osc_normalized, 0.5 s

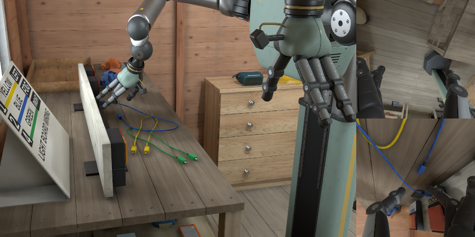R 460 -462 73, 17 -47 -86, 94 34 0, 43, tips 0 -31 145, 23 102 129, 0 30 146, -23 101 131. L 435 469 325, 0 0 -100, 0 -100 0, 126, tips 0 76 145, 23 -101 130, 0 -74 147, -23 -101 130. Base. Camera 889 1013 541, -38 -86 -34, -92 40 1

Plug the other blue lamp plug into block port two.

[0.027, 0.064, -0.099, 0.010, 0.000, -0.459, 0.31, 0.000, 0.000, 0.000, 0.000, 0.000, 0.000, 0.000, 0.000, 0.000, 0.000, 0.000, 0.000, 0.000, 0.002, -0.001, 0.000, 0.000, 0.000, -1.00, 0.000, 0.000, 0.000, 0.000, 0.000, 0.000, 0.000, 0.000, 0.000, 0.000, 0.000, 0.000, 0.000, 0.000, 0.000]
